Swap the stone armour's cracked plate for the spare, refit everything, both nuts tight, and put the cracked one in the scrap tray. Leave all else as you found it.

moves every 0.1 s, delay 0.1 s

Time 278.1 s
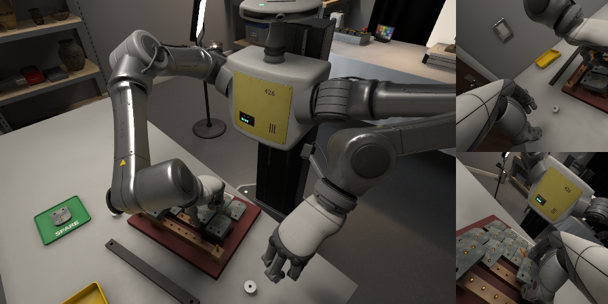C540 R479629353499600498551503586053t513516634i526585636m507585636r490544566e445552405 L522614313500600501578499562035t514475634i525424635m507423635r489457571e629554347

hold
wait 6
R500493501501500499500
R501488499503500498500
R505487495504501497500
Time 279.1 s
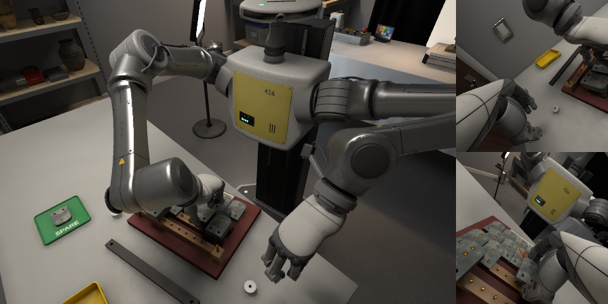C540 R479627353500600500551500586053t513516634i526585636m507585636r490544566e445552405 L522614313500600501578499562035t514475634i525424635m507423635r489457571e629554347

R511490491505501497500
R515495487505501497500
R516499485505501497500
R515503486504501497500
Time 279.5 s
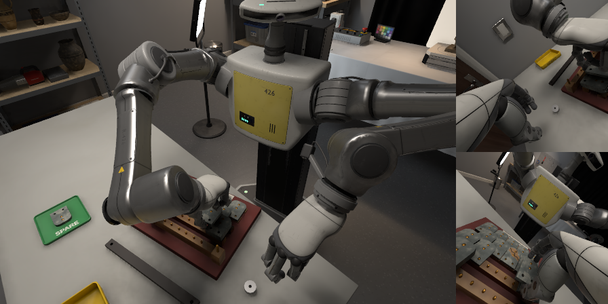C540 R485624348505600507553492585053t513516634i526585636m507585636r490544566e452560399 L522614313500600501578499562035t514475634i525424635m507423635r489457571e629554347

R512505488504501497500
R507505494
R502503499
R500502502
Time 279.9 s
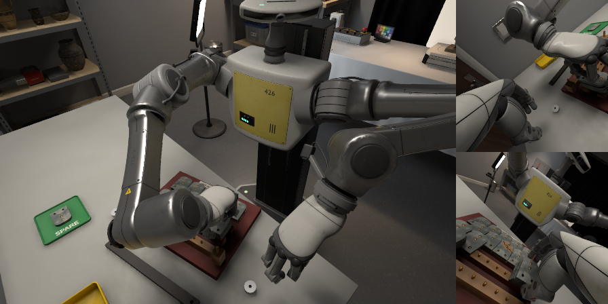C540 R488626344508599511553487584053t513516634i526585636m507585636r490544566e457568396 L522614313500600501578499562035t514475634i525424635m507423635r489457571e629554347

R500502502
R500502502
R500502501
hold
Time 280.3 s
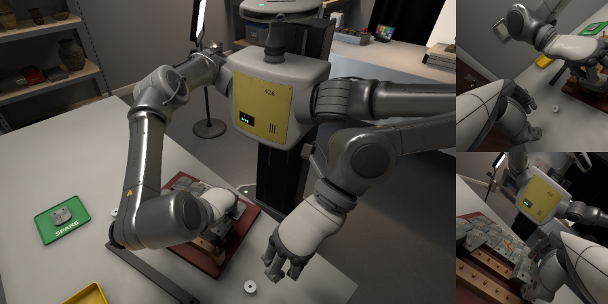C540 R488627344507599511553487584053t513516634i526585636m507585635r490544566e457569395 L522614313500600501578499562035t514475634i525424635m507423635r489457571e629554347

R500500502
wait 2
Rt500502500i500499500m500499500
Rt500499500i500499500m500499500
Ri500501500m500501500
hold
Rt500499500i500502500m500502500
Ri500502500m500502500
Rt500497500i500503500m500503500
Rt500498500r500500502
Rr500499504
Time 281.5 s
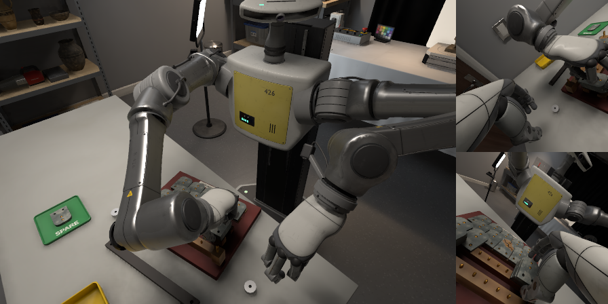C540 R488628344507599511553487584060t512512634i526589636m507589636r490544566e457569395 L522614313500600501578499562035t514475634i525424635m507423635r489457571e629554347

Rr500499504
hold
Rr500500502
hold
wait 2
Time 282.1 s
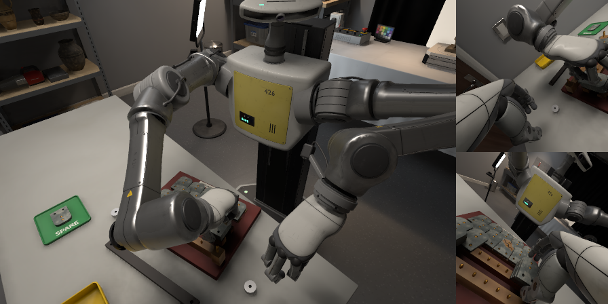C540 R488628344507599511553487584061t512512634i526589636m507589636r490543571e457569395 L522614313500600501578499562035t514475634i525424635m507423635r489457571e629554347

hold
R500499503
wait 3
R499489504500501500500
R497480507
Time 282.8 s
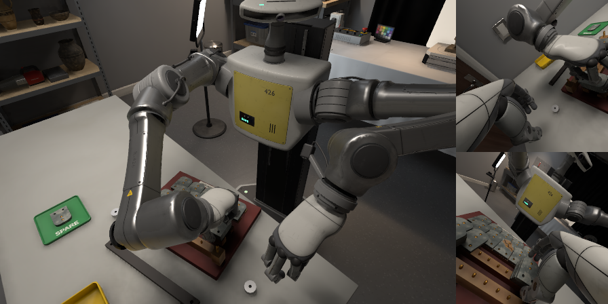C540 R488628344507599511553487584061t512512634i526589636m507589636r490543571e456568396 L522614313500600501578499562035t514475634i525424635m507423635r489457571e629554347

R492479518499500501500
R486487530e476465520
R482493538498500501500
R482499539498500501500
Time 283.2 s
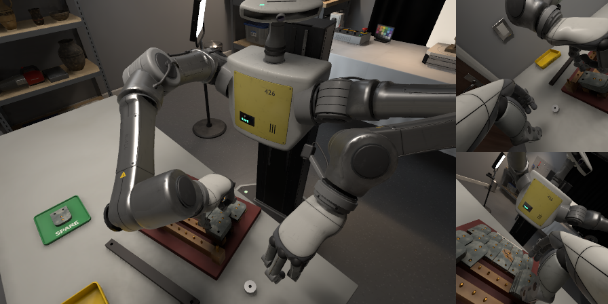C540 R484621352506599509553489584061t512512634i526589636m507590636r490543571e447554404 L522614313500600501578499562035t514475634i525424635m507423635r489457571e629554347

R485508532
R489516523499499500500
R494522513499499501500
R497522507
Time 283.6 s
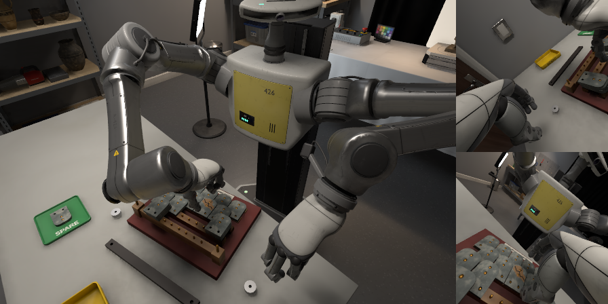C540 R478625363505600506553492584061t512512634i526589636m507590636r490543571e438550410 L522614313500600501578499562035t514475634i525424635m507423635r489457571e629554347

R500514503
R500504502
R500499502499500500500
hold
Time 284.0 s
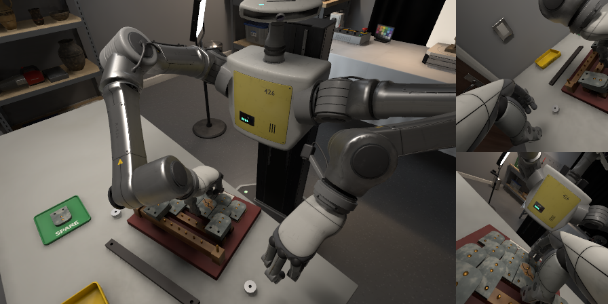C540 R478630364504600506553493585061t512512634i526589636m507590636r490543571e438551409 L522614313500600501578499562035t514475634i525424635m507423635r489457571e629554347

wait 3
R500500501
hold
hold
R500499501
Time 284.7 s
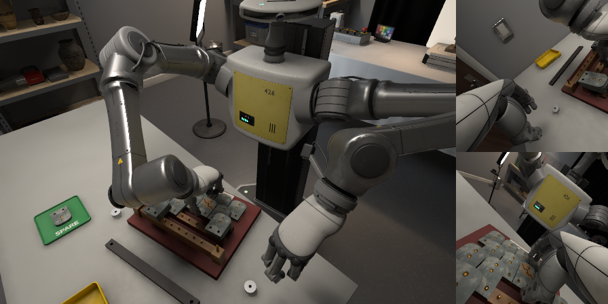C540 R478630364504600506553493585061t512512634i526589636m507590636r490543571e438551409 L522614313500600501578499562035t514475634i525424635m507423635r489457571e629554347

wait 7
R500502501
R501506501
R501508500
R501508500
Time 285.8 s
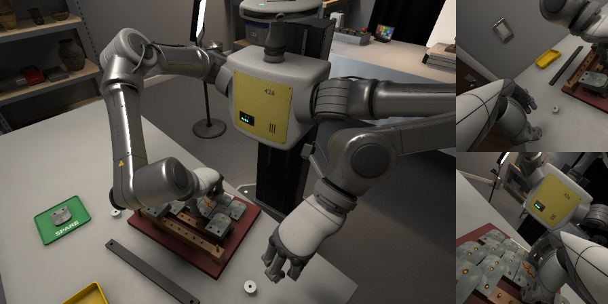C540 R478633363504600506553493585061t512512634i526589636m507590636r490543571e438553408 L522614313500600501578499562035t514475634i525424635m507423635r489457571e629554347

R501506501
R500504502
R500502502
R500502502
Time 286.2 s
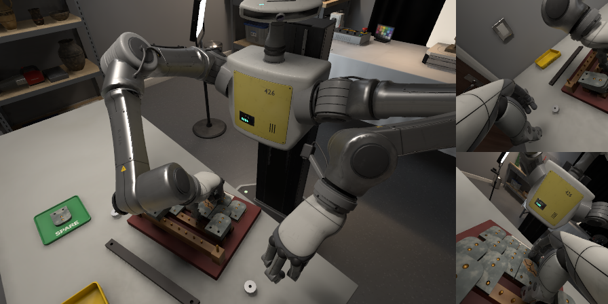C540 R479635363504600506553493585061t512512634i526589636m507590636r490543571e438554408 L522614313500600501578499562035t514475634i525424635m507423635r489457571e629554347

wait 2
Rt500502500i500498500m500498500
Rt501505500i500495500m500495500
hold
Rt500504500i500499500m500498500r500500499
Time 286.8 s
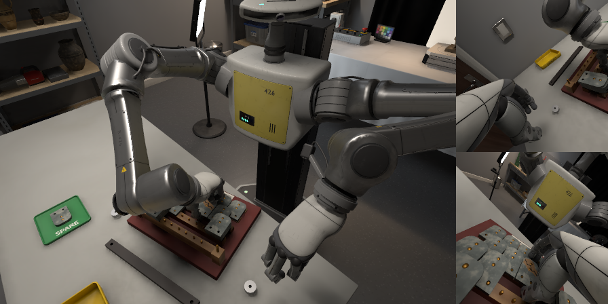C540 R479635363504600506553493585057t513514634i526586636m507588635r490543571e438554408 L522614313500600501578499562035t514475634i525424635m507423635r489457571e629554347

Rt500504500r500500497
Rt500506500i500499500m499498500
Rr500500497
Rt500505500r500501497
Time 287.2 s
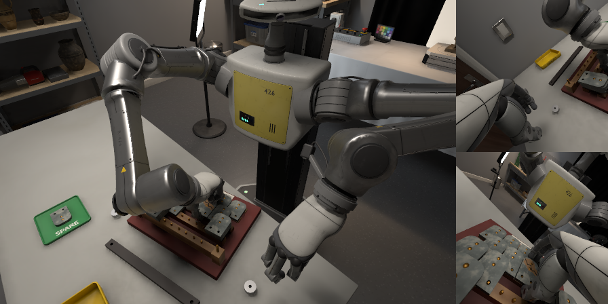C540 R479635363504600506553493585055t513515634i526585636m507587635r490543569e438554408 L522614313500600501578499562035t514475634i525424635m507423635r489457571e629554347

hold
hold
R500500501
R500501501
R500502502
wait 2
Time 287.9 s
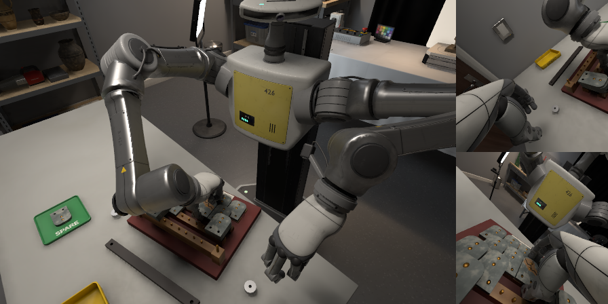C540 R479635363504600506553493585054t513515634i526585636m506586635r490544566e438555408 L522614313500600501578499562035t514475634i525424635m507423635r489457571e629554347

hold
R500500502
R500499501
R500497501
R500495502
R500494502t500504499
R500494502t500504499
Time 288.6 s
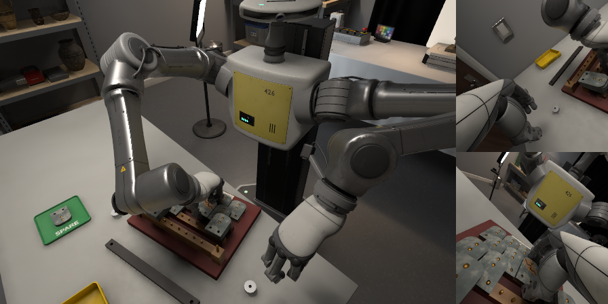C540 R478634363504600506553493585053t513515634i526584636m506585635r490544566e438554408 L522614313500600501578499562035t514475634i525424635m507423635r489457571e629554347

R500494502e505496499
R500494502t500502500r500499505e505496499
R501495502e503499499
R500496501e502502499
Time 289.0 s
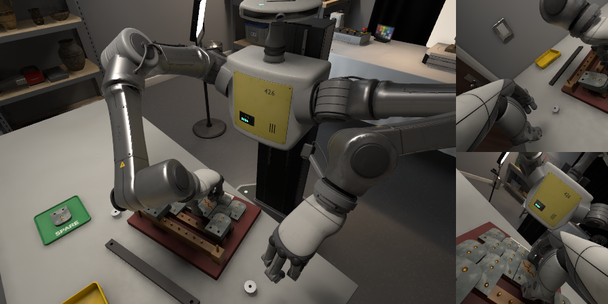C540 R479632363504600506553493585050t513518634i526584636m506585635r490543570e439552408 L522614313500600501578499562035t514475634i525424635m507423635r489457571e629554347

R500497500e502502498
Re501502498
hold
hold
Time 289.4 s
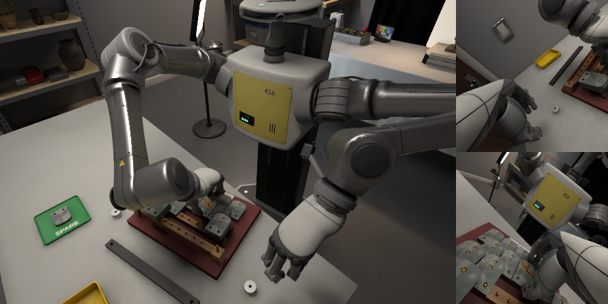C540 R479631363504600506553493585051t513518634i526584636m506585635r490543571e439552408 L522614313500600501578499562035t514475634i525424635m507423635r489457571e629554347

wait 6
R499500502499499501500t500498500i500502500m501501500
R498500501
Rt499495500i500505500m500505500
R499500501
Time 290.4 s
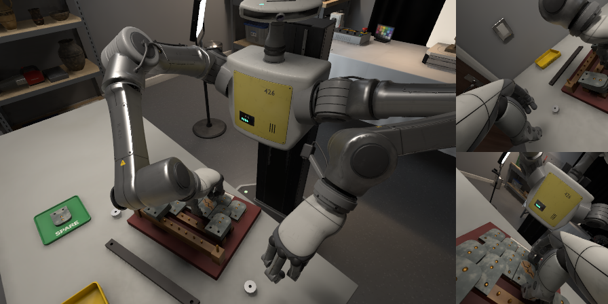C540 R478632363503600505552494585053t513516634i526586636m507586635r490543571e439551408 L522614313500600501578499562035t514475634i525424635m507423635r489457571e629554347

hold
hold
hold
R500501501
R499503501
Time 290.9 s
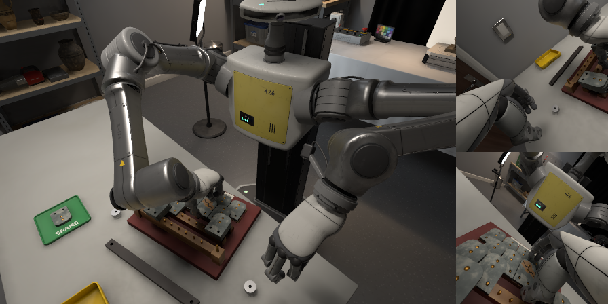C540 R478632363503600505552494585061t512513634i526589636m507590635r490543571e439552408 L522614313500600501578499562035t514475634i525424635m507423635r489457571e629554347

R499505502
R500504502
R500503502
R500502502
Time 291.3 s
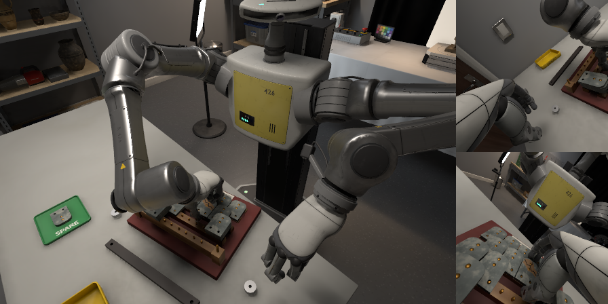C540 R478634363503600505552494585060t512513634i526589636m507590635r490543571e439553408 L522614313500600501578499562035t514475634i525424635m507423635r489457571e629554347

R500503502
R500502501
R500501501
hold
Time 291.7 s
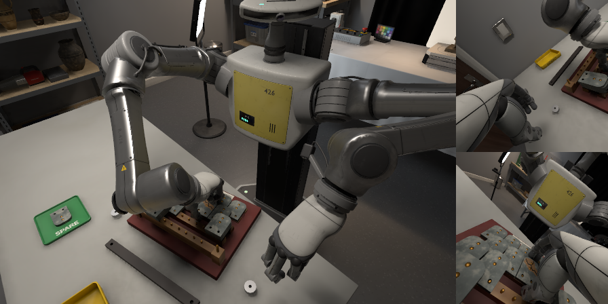C540 R478635363503600505552494585060t513514634i526589636m507590635r490543571e439553408 L522614313500600501578499562035t514475634i525424635m507423635r489457571e629554347

Rt500498500
hold
Rt500502500i500498500m500498500
Rt501505500i500495500m500495500
hold
Rt501504500i500495500m500495500
Rt500501500i500499500m500499500
Rt500504500i499498500m500499500r500500499
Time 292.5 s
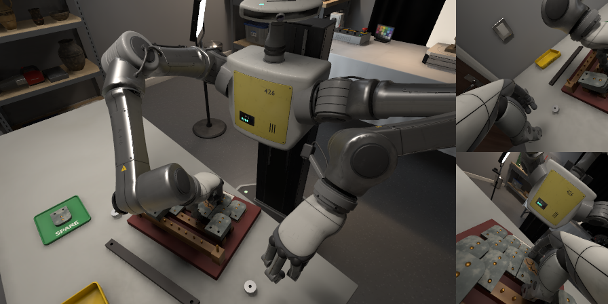C540 R478635363503600505552494585054t513516634i526586636m507586636r490543571e439553408 L522614313500600501578499562035t514475634i525424635m507423635r489457571e629554347

Rr500500497
Rt500505500m500498500
Ri500497499r500500497
Rr500501498
R500500502r500501498
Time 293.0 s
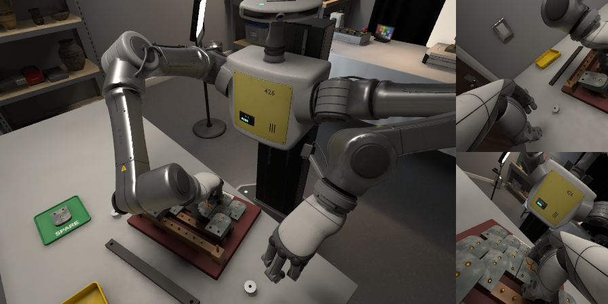C540 R478635363503600505552494585053t513517634i526586635m507586636r490544567e439553408 L522614313500600501578499562035t514475634i525424635m507423635r489457571e629554347

R500501502
R500502501
hold
hold
hold
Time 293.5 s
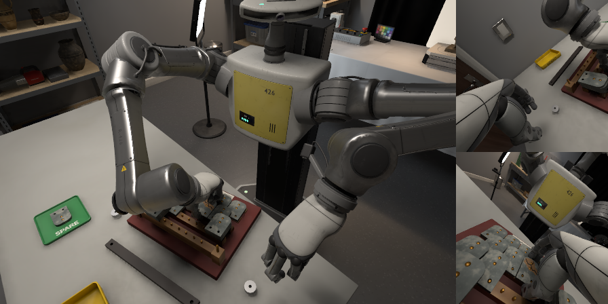C540 R478635363503600505552494585053t513517634i526586635m507586635r490544566e439554407 L522614313500600501578499562035t514475634i525424635m507423635r489457571e629554347

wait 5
R499500502
R499498502
R499496502
R500494502
R500494502
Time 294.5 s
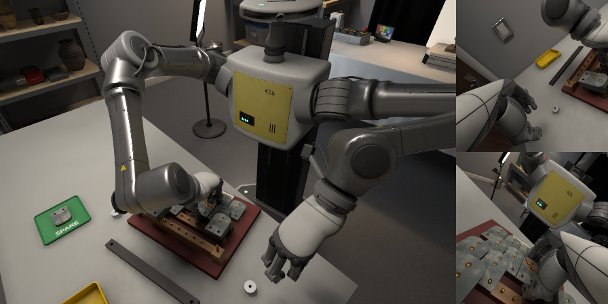C540 R478634363503600505552494585052t513517634i526585635m507586636r490544566e438553408 L522614313500600501578499562035t514475634i525424635m507423635r489457571e629554347

R500494501
R500494501t500505499i500498500m500498499
R501495502t500505499
R501496502i500498500m500498499
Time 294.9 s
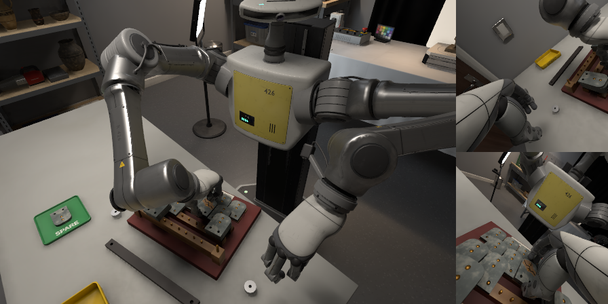C540 R478632363503600505552494585045t514521634i526582635m506583635r490544566e439552408 L522614313500600501578499562035t514475634i525424635m507423635r489457571e629554347

R500496501t500502500m500498500
R500497501t500498501i500500501m500499501r500499506
hold
R500499502
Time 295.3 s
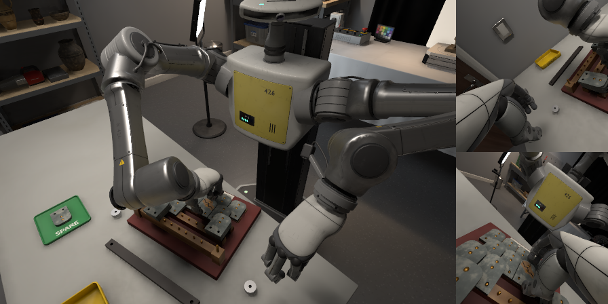C540 R478631363503600505552494585045t514521634i526582636m506582635r490543570e439551408 L522614313500600501578499562035t514475634i525424635m507423635r489457571e629554347

Rt500499500
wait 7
Rt500498500i500503500m500502500
R500500501t500499500i500501500m500501500
Rt499496500i500504500m500504500
R499500501t500499500i500501500m500501500
Rt499496500i500504500m500504500
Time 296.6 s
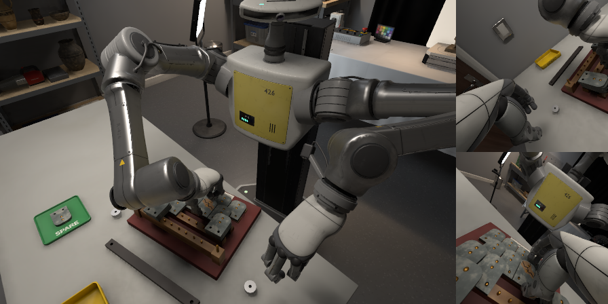C540 R478631363503600505552494585051t513517634i526584636m506585636r490543572e439552408 L522614313500600501578499562035t514475634i525424635m507423635r489457571e629554347

Rt499495500i500505500m500505500
hold
hold
hold
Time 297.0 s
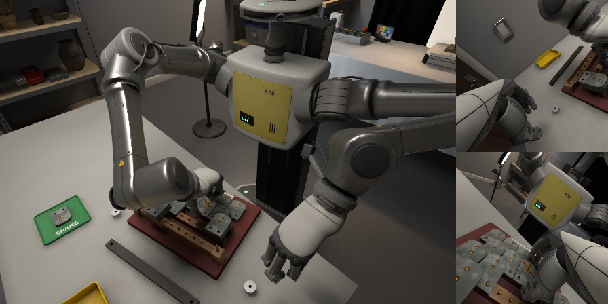C540 R478632363503600505552494585061t512512634i526590636m507590636r490543572e439552408 L522614313500600501578499562035t514475634i525424635m507423635r489457571e629554347

hold
R499501501
R499503501
R500505501
R500505502
R500504502
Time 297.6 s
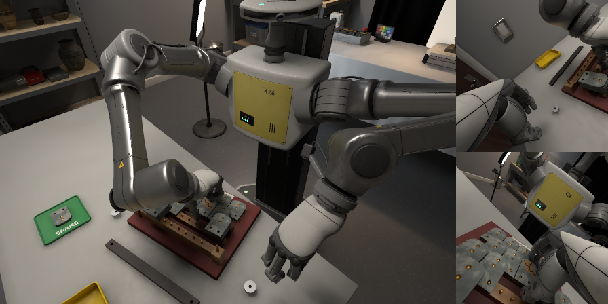C540 R478633363503600505552494585061t512512634i526590636m507590636r490543572e438553408 L522614313500600501578499562035t514475634i525424635m507423635r489457571e629554347

R500503502
R500504501
R499503501
hold
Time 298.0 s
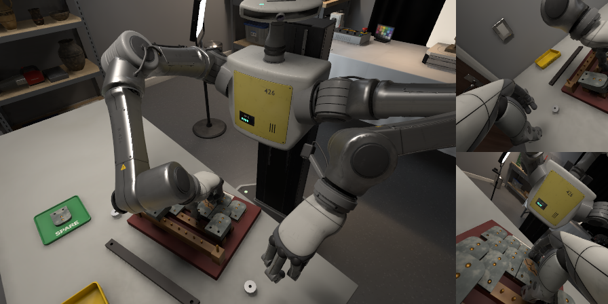C540 R478635363503600505552494585060t513514634i526590636m507590636r490543572e438554408 L522614313500600501578499562035t514475634i525424635m507423635r489457571e629554347

R500500502
Rt500497500
hold
R499500501t500501500i500499500m500498500
Rt501505500i500496500m500495500
hold
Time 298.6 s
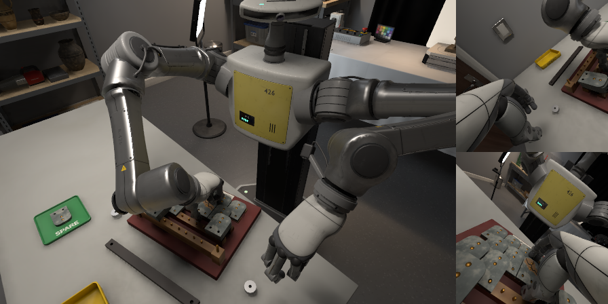C540 R478635363503600505552494585059t513514634i526589636m507589636r490543572e438554408 L522614313500600501578499562035t514475634i525424635m507423635r489457571e629554347

Rt501504500i500496500m500495500
Rt500499500i500500499m500498500
Rt500504499i500498499m500498499r500500499
Rt500508499i500497500m500496499r500500497
Rt500508499
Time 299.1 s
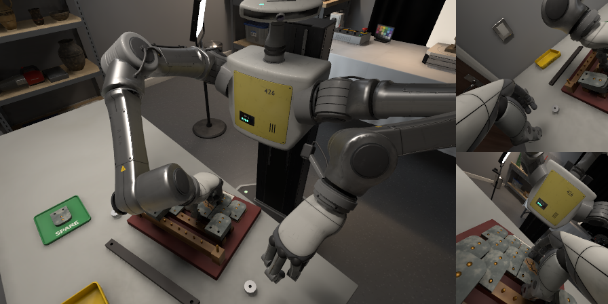C540 R478635363503600505552494585053t513517634i526587635m507587635r490544571e438554408 L522614313500600501578499562035t514475634i525424635m507423635r489457571e629554347

Rt500507500i499496500r500500497
Rt500507499r500500497
Rt500507499r500500497
Rt500507499r500500497
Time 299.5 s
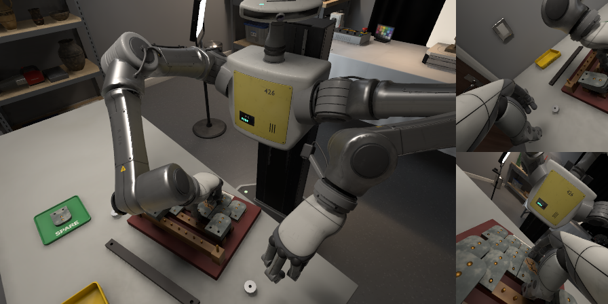C540 R478635363503600505552494585052t513518634i525586636m507587635r490544566e438554408 L522614313500600501578499562035t514475634i525424635m507423635r489457571e629554347

hold
Rt500507500r500501497
Rt500507500i500496500
Rt500507499
Rt500507499r499501499
